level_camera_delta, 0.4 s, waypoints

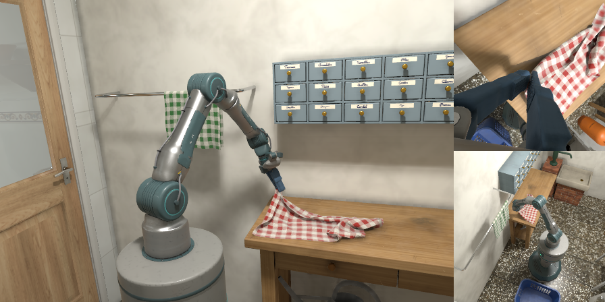R 203 545 1397, 37 93 -5, 29 -16 -94, 2. Camera 1509, -2 25 97, 100 7 0

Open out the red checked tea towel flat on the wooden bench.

R515565544489465508498
